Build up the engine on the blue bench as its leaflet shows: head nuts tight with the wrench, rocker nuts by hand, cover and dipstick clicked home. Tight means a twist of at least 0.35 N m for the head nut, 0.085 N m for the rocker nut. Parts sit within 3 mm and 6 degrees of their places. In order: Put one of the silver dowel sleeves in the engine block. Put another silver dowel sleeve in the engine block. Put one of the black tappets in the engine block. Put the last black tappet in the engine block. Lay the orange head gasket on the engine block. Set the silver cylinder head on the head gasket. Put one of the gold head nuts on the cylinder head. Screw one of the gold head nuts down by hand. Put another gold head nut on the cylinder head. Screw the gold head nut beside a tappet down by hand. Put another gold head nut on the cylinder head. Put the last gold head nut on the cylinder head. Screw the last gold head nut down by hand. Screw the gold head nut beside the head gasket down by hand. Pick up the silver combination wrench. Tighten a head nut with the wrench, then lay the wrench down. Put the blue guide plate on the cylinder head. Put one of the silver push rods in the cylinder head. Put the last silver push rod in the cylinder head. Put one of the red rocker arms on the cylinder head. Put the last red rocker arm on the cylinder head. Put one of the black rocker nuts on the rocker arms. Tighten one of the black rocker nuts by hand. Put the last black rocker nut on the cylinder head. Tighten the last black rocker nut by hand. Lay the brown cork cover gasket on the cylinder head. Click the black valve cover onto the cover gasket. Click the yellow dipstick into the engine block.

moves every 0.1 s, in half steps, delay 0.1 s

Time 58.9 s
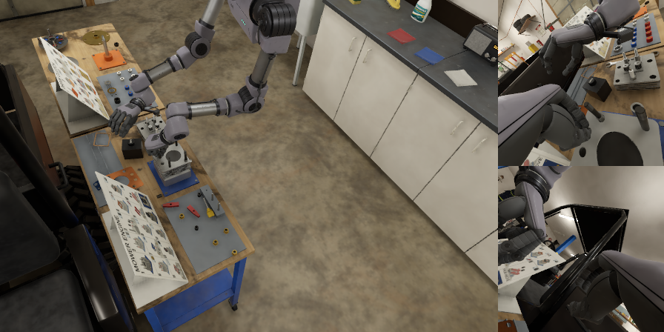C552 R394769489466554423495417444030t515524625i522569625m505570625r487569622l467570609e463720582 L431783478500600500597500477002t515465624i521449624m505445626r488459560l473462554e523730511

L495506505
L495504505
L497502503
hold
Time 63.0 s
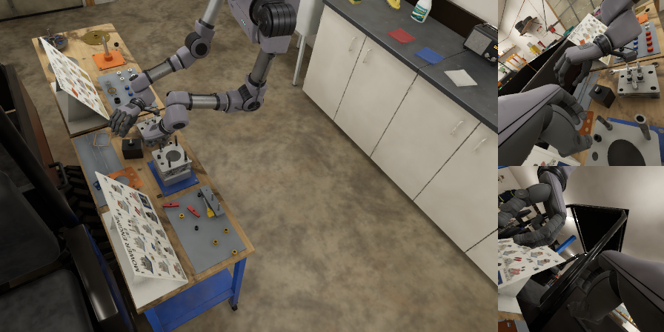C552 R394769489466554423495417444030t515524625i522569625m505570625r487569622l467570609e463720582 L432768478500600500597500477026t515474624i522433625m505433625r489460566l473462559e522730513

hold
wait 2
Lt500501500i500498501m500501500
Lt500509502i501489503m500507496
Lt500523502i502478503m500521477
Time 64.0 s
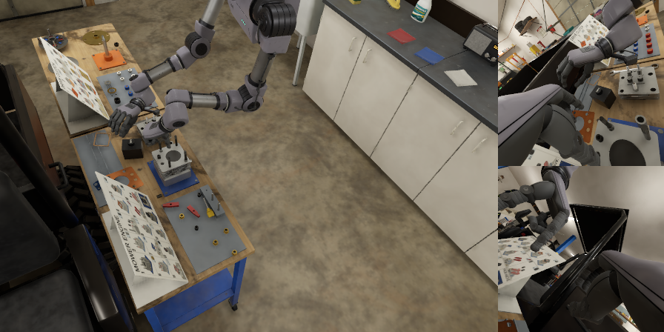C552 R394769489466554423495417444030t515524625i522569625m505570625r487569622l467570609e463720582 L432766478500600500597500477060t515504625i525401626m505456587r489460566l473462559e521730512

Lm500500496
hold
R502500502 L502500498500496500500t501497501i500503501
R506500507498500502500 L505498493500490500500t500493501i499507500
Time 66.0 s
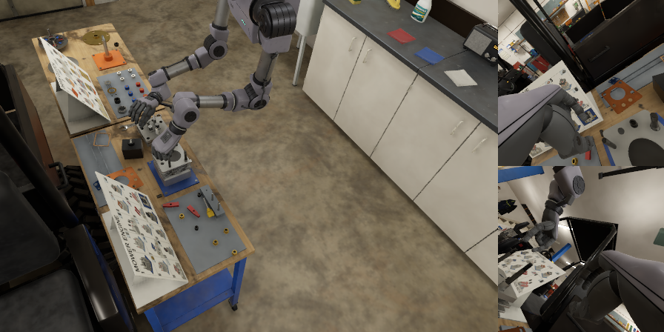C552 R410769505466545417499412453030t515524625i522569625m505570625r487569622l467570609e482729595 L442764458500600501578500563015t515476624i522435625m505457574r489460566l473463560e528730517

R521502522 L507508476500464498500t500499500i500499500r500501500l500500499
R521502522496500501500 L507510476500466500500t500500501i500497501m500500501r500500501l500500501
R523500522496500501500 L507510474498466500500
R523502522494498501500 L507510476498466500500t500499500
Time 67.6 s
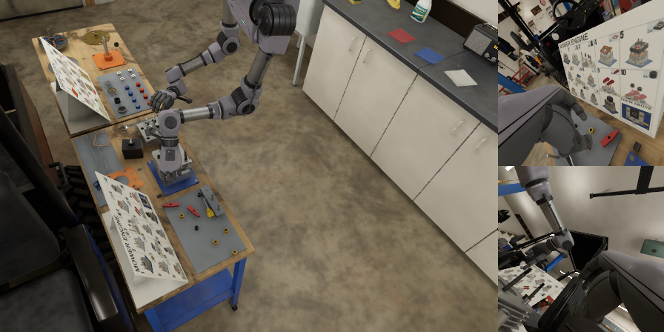C552 R428770523467534412502407463030t515524625i522569625m505570625r487569622l467570609e496731610 L448772439500600500490499600014t515474624i522434626m505456574r489460566l473462560e516729506

R506500507498498500500 L501504494500488500500
R503502503
hold
hold
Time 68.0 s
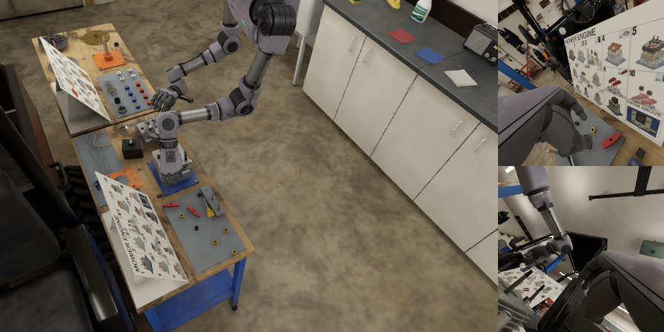C552 R429770524467533411503407464030t515524625i522569625m505570625r487569622l467570609e497731611 L448773438500600500483500599014t515474624i522434626m505456574r489460566l473462560e514728504

L500500500
R500496500 L500502500
R500488500e502490500 Le500490498
R500480500e500478500 Le500478498
R500474500e500470500 Le500470498
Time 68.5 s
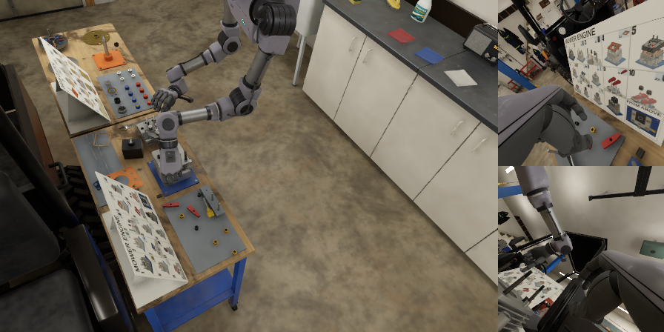C552 R429769524468533411503407464030t515524625i522569625m505570625r487569622l467570609e497730611 L448773438500600500484500599014t515474624i522434626m505456574r489460566l473462560e514728504

R500472500e500470500 Le500470498
R500474500e500474500 L500500500e500472498
R500482500
R500492500
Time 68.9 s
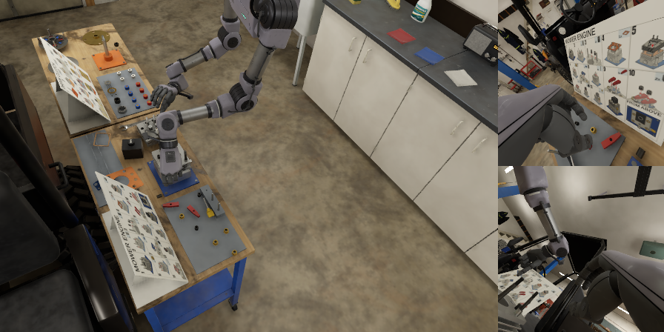C552 R429763524467533411503407464030t515524625i522569625m505570625r487569622l467570609e497724611 L448773438500600500484500599014t515474624i522434626m505456574r489460566l473462560e515722504

hold
hold
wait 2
L504500499 B501500499
L508500498 B501500498
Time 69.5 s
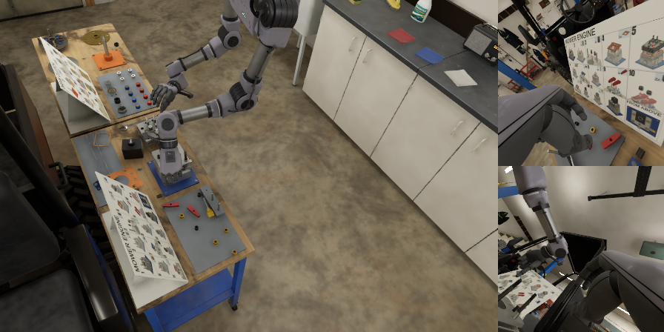C552 R429762524468533411503407464030t515524625i522569625m505570625r487569622l467570609e497724611 L448773438500600500484500599014t515474624i522434626m505456574r489460566l473462560e515721504

L512500497500498500500 B502500496
L516498497 B503500494
L518498496500496500500 B504501492
L523500495 B504501491
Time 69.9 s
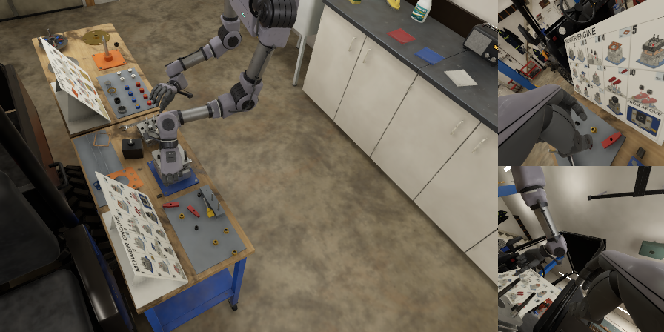C552 R428762525467533412503407464030t515524625i522569625m505570625r487569622l467570609e497724611 L448773438500600500484500599014t515474624i522434626m505456574r489460566l473462560e515722504

L529500494500496500500 B505501490
L531500493500496500500 B506500489
L533500493500494500500 B507501487
L539500492500494498500 B507501485
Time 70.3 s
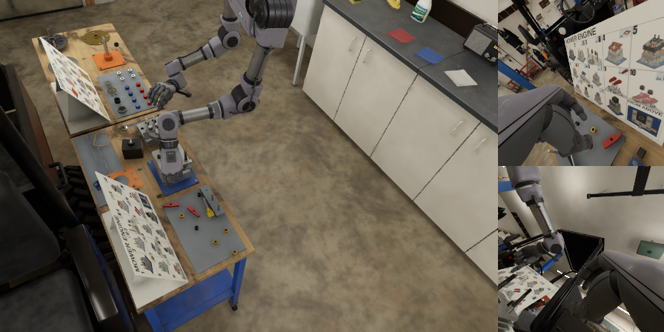C552 R425762527464533413502407464030t515524625i522569625m505570625r487569622l467570609e496724611 L448773438500600500484500599014t515474624i522434626m505456574r489460566l473462560e516723502

L543500491500494498500 B508501484
L545500490500492500500 B508501482
L545500490500492500500 B509501481
L551500489500492500500 B509501481
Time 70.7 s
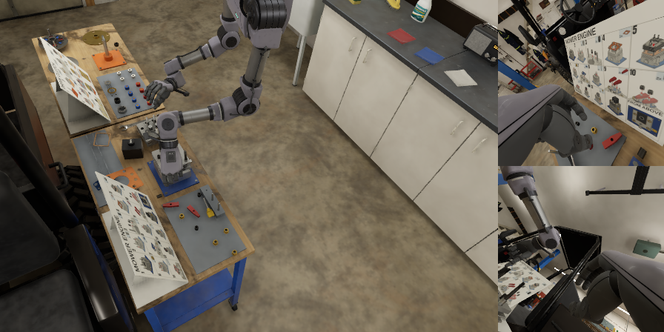C552 R420762530460533414500407464030t515524625i522569625m505570625r487569622l467570609e496724610 L448773438500600500484500599014t515474624i522434626m505456574r489460566l473462560e517724500

L557500490502492500500 B510501480
L557500488500492500500 B511501479
L559500487500490500500 B511501477
L559500489500490500500 B512501476
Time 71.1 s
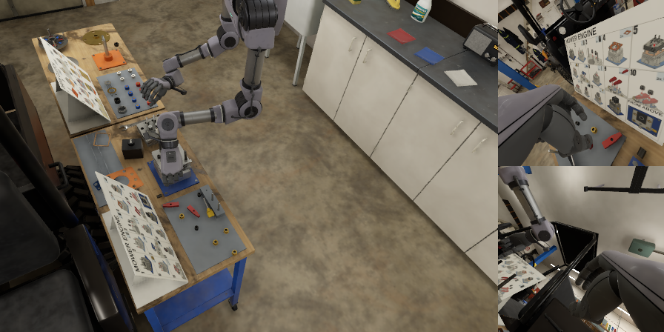C552 R415762534455533417498407464030t515524625i522569625m505570625r487569622l467570609e495724610 L449773438500600500484500599014t515474624i522434626m505456574r489460566l473462560e520724496

L561500489500490500500 B512501476
L563500487500490500500 B512502476
L566500486500490498500 B512502475
L568500485500490498500 B512502474
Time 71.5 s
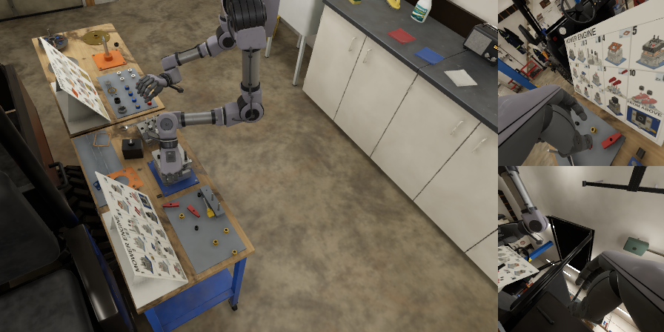C552 R409762539450533420495407464030t515524625i522569625m505570625r487569622l467570609e494724609 L448773438500600500483500599014t515474624i522434626m505456574r489460566l473462560e522723490

L567500488502490500500 B513501474
L569500487502490500500 B513501474
L568500485500490500500 B513501474
L569500487500490500500 B513501474
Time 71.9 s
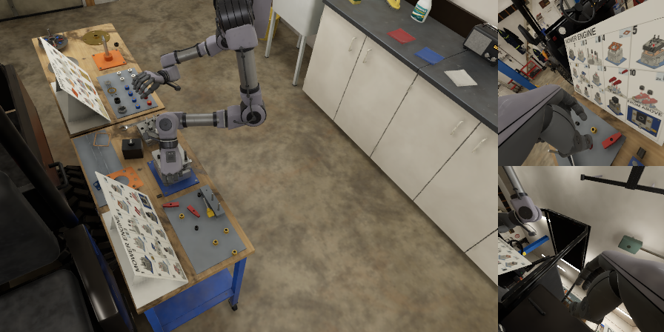C552 R403762545444533424493407465030t515524625i522569625m505570625r487569622l467570609e493724609 L448773438500600500484500599014t515474624i522434626m505456574r489460566l473462560e524719482

L569500487500490500500 B513501474
L565500486500490500500 B512502475
L566500486500490500500 B512502475
L566500486500490500500 B512502475
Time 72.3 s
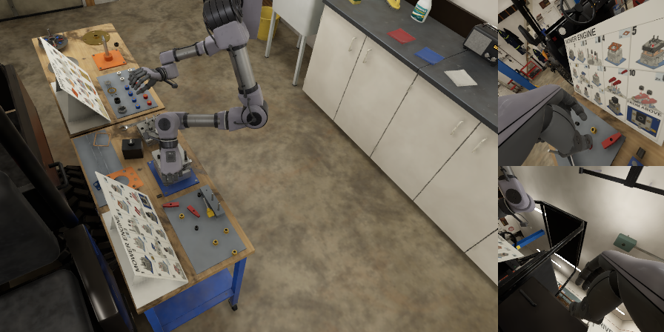C552 R397762552438533428490407466030t515524625i522569625m505570625r487569622l467570609e492724609 L448773438500600500484500599014t515474624i522434626m505456574r489460566l473462560e525713473

L561500489500490500500 B512501476
L563500489502490500500 B512501476
L559500487502490500500 B512501477
L557500488500490498500 B511501478
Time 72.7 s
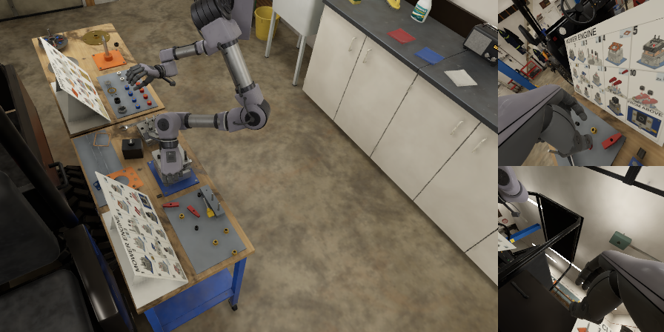C552 R392762559433533433488407466030t515524625i522569625m505570625r487569622l467570609e491724609 L448773438500600500484500599014t515474624i522434626m505456574r489460566l473462560e524705464

L555500490500492498500 B510501479
L555500490500492500500 B510501479
L551500489500492500500 B510501481
L545500490500492500500 B509501482
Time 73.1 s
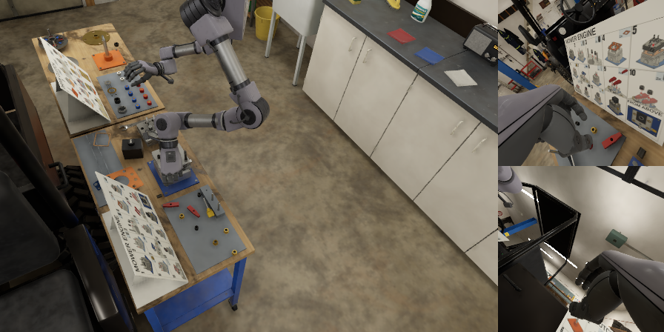C552 R388762565429533437486407467030t515524625i522569625m505570625r487569622l467570609e490724609 L448773438500600500484500599014t515474624i522434626m505456574r489460566l473462560e521697457

L541500491500494500500 B508501483
L543500491500494500500 B507501484
L537500492502494500500 B507501486
L534500495 B506501487
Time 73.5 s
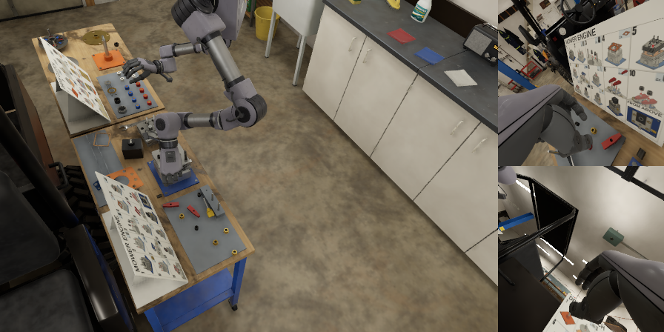C552 R385762570426533441484407468030t515524625i522569625m505570625r487569622l467570609e489724608 L448773438500600500484500599014t515474624i522434626m505456574r489460566l473462560e518690452

L529500494500496500500 B506501488
L525500495500496500500 B505501490
L522500495500496500500 B504500492
L518500496 B503500494
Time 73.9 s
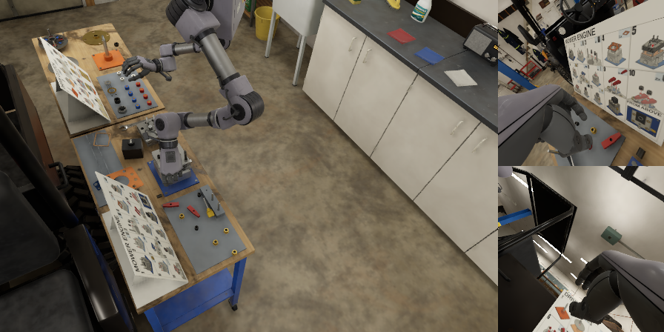C552 R383762573424533443483407468030t515524625i522569625m505570625r487569622l467570609e488724608 L448773438500600500484500599014t515474624i522434626m505456574r489460566l473462560e514685449

L514500499500498498500 B503500495
L508500498 B502501496
L503500497
hold
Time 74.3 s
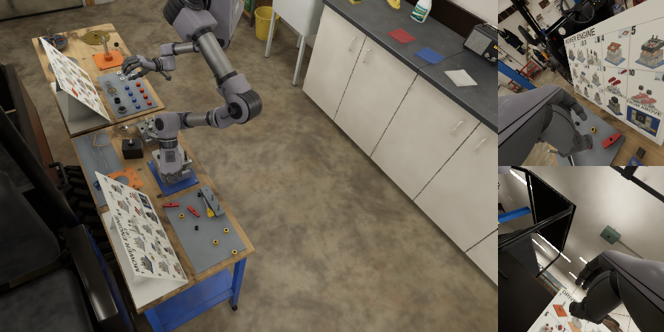C552 R382762575423533445483407469030t515524625i522569625m505570625r487569622l467570609e488724608 L448773438500600500484500599014t515474624i522434626m505456574r489460566l473462560e513684448

L502500500
hold
hold
hold
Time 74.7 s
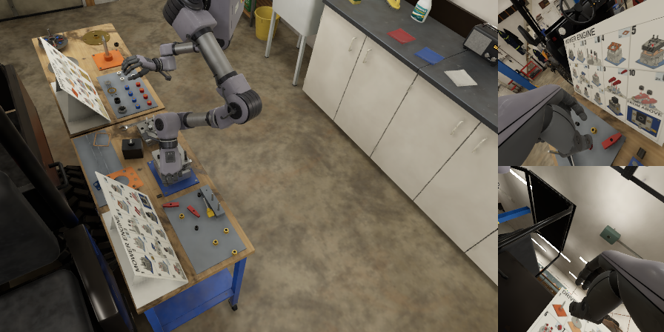C552 R383762575423533445482407469030t515524625i522569625m505570625r487569622l467570609e488724608 L448773438500600500484500599014t515474624i522434626m505456574r489460566l473462560e513683448

L487512495500496498500
L471528490497490497500
L454544485497484495500
L443556483498478492500
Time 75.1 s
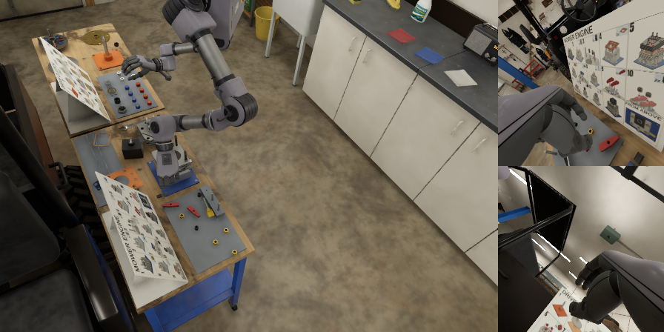C552 R383762575423533445482407469030t515524625i522569625m505570625r487569622l467570609e488724608 L444777436502600499479501598014t515474624i522434626m505456574r489460566l473462560e510688449

L437564485499474488500
L437566491501472484500
L447564501504472481500
L463556508506472480500
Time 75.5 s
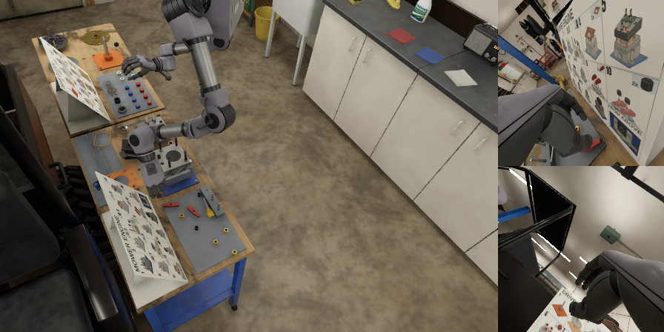C552 R383762575423533445482407469030t515524625i522569625m505570625r487569622l467570609e488724608 L432790434512599501462504592014t515474624i522434626m505456574r489460566l473462560e494705457

L475552516508472480500
L486546521510474478500
L498544527511476475500
L506540529511478475500
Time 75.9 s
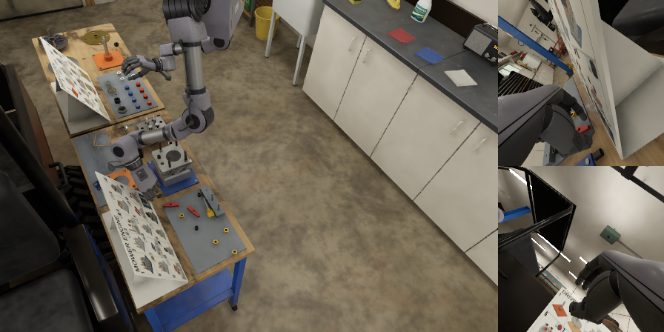C552 R383762575423533445482407469030t515524625i522569625m505570625r487569622l467570609e488724608 L428800437526596511445505583014t515474624i522434626m505456574r489460566l473462560e475715465

L515532532510480478500
L516524529508484482500
L517518521505488485500
L514512516504492489500
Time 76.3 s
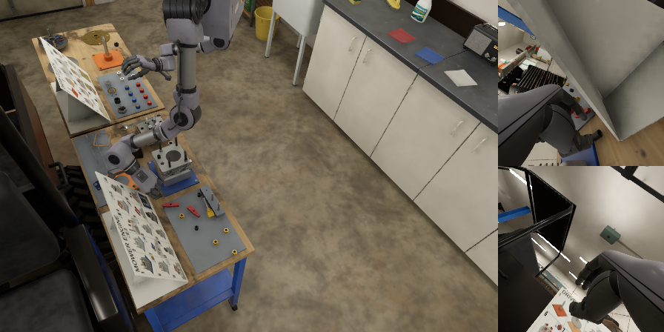C552 R383762575423533445482407469030t515524625i522569625m505570625r487569622l467570609e488724608 L432806444538590522436509576014t515474624i522434626m505456574r489460566l473462560e464719471

L508506509
hold
hold
hold
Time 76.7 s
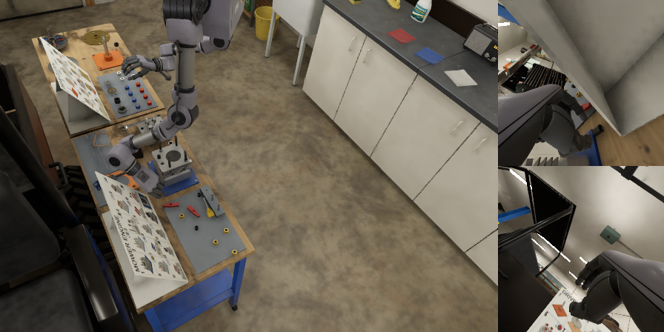C552 R383762575423533445482407469030t515524625i522569625m505570625r487569622l467570609e488724608 L433808446540588524434510575014t515474624i522434626m505456574r489460566l473462560e461719473

L500504500
L500508498
L498514500
L496516501
L498518502
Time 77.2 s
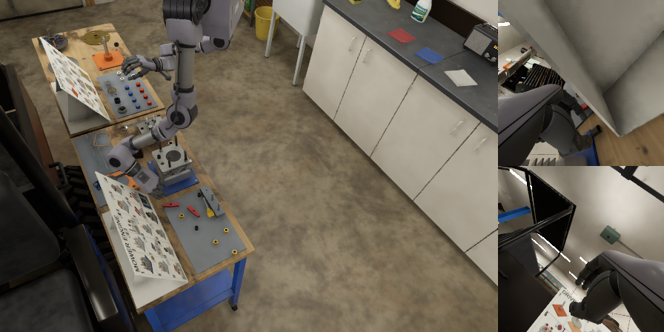C552 R383762575423533445482407469030t515524625i522569625m505570625r487569622l467570609e488724608 L433809445540588523434510575014t515474624i522434626m505456574r489460566l473462560e460720474

L498516502
L498518500
L498516500
L500514500
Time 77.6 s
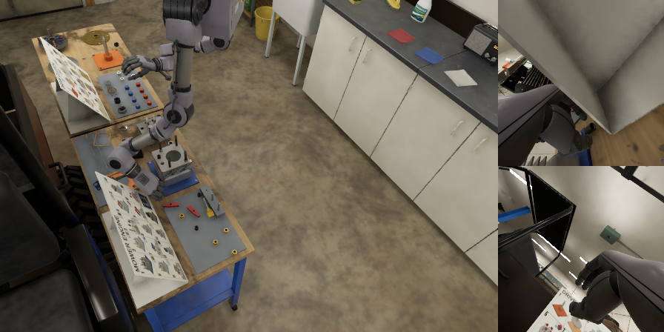C552 R383762575423533445482407469030t515524625i522569625m505570625r487569622l467570609e488724608 L433813446540588524434510575014t515474624i522434626m505456574r489460566l473462560e456720476

L500510500
hold
hold
Lt501499500i500502500
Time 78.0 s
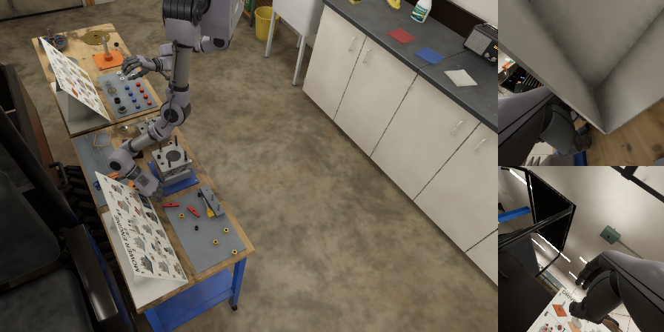C552 R383762575423533445482407469030t515524625i522569625m505570625r487569622l467570609e488724608 L432814446540588524434510575013t514473624i522434626m505456574r489460566l473462560e454720477

Lt501496500i499505500
hold
Lt501496500i499506499
Lt500496500i499507499
hold
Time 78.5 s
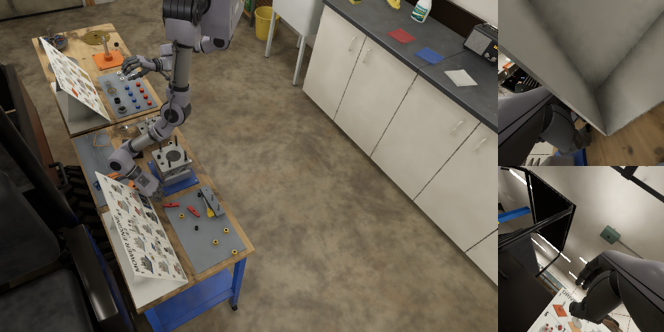C552 R383762575423533445482407469030t515524625i522569625m505570625r487569622l467570609e488724608 L433814445541588523434511575008t515470624i522436626m505456574r489460566l473462560e454720477

Lt500496500i499506499
L499504504t500496500i499507499
Li499507499
Lt500496500
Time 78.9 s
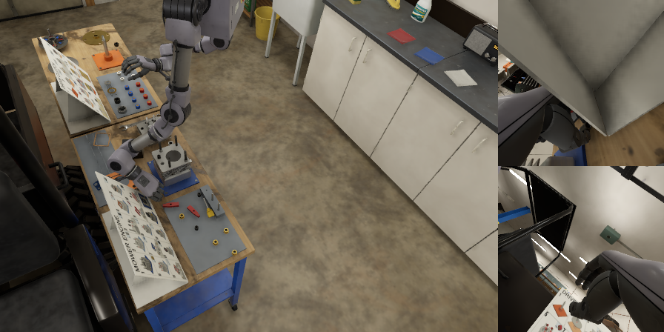C552 R383762575423533445482407469030t515524625i522569625m505570625r487569622l467570609e488724608 L433814445541588523434511575003t515466624i522439626m505456574r489460566l473462560e454720477

L499502504t501498499i500505498
Lt501495498i499508497m500500497r500500497l500500498
L499500504
L500500502t501493498i499507498m500500497r500500497l500500497
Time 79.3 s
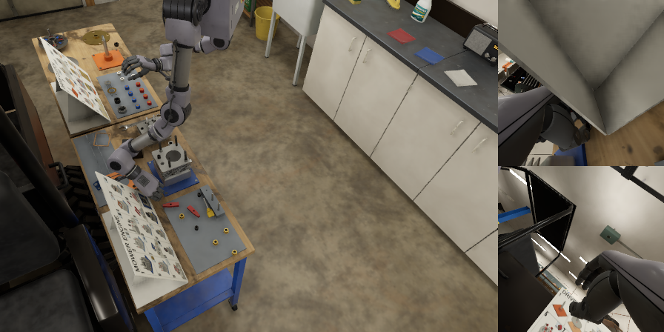C552 R383762575423533445482407469030t515524625i522569625m505570625r487569622l467570609e488724608 L433814445540589523434510575001t514465624i521442626m505456574r489460565l473462559e454720477

Lt501495499m500500497r500500497
Li499505499m500500497l500500498
Lr500499498l500499498
hold
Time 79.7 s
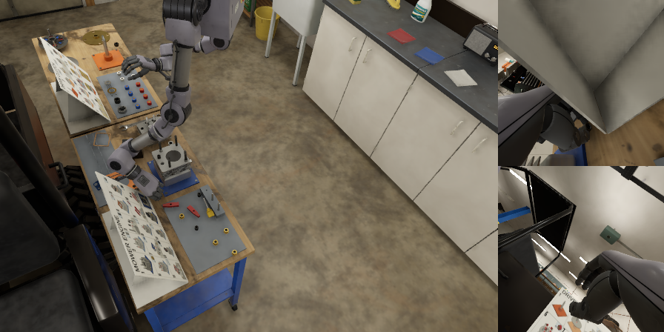C552 R383762575423533445482407469030t515524625i522569625m505570625r487569622l467570609e488724608 L432814446540589523434510575001t514466624i521443626m505456569r489460561l473462556e454720477

hold
L502498500
L502492500
L504486499
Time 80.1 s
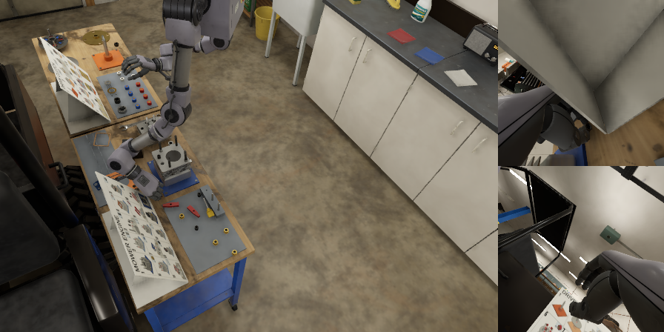C552 R383762575423533445482407469030t515524625i522569625m505570625r487569622l467570609e488724608 L433814446540589523434510575001t514465624i521442626m505456568r488459560l473462555e455720477

L504484499
L502488500
L502492502
hold
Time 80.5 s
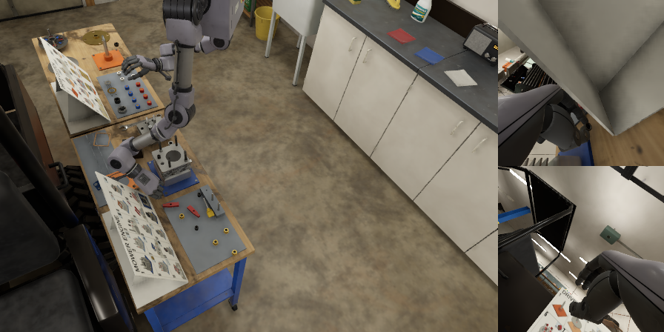C552 R383762575423533445482407469030t515524625i522569625m505570625r487569622l467570609e488724608 L433811445540589523434510575001t514465624i521442626m505456568r488459560l473462555e458720475

hold
hold
hold
L504482501
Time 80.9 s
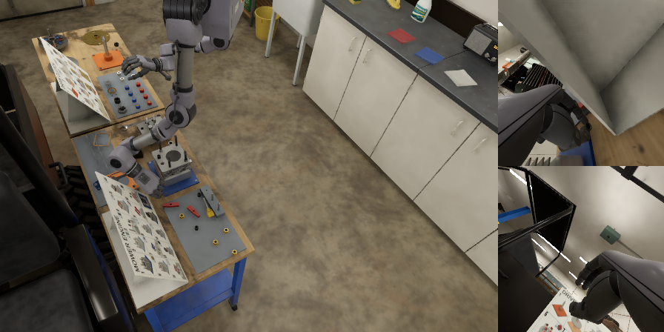C552 R383762575423533445482407469030t515524625i522569625m505570625r487569622l467570609e488724608 L433811446540589523434510575001t514465624i521442626m505456568r488459560l473462555e459720475

L507464505502500500500
L493456516513506503500
L473460526522514508500
L464464532529520510500
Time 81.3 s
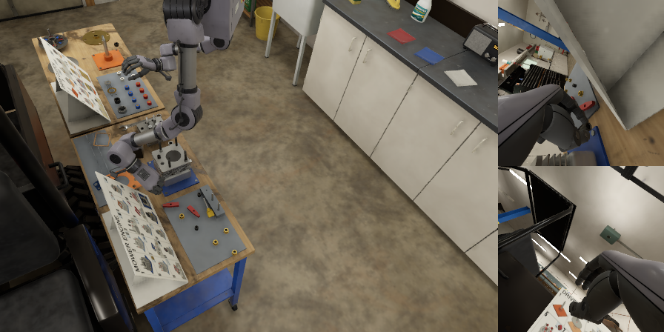C552 R383762575423533445482407469030t515524625i522569625m505570625r487569622l467570609e488724608 L433804448539588527436505577001t514465624i521442626m505456568r488459560l473462555e465719472

L464466534529522512500
L468466531529522512500t502494499
L470464531529522512500
L473464528527524513500m500500499
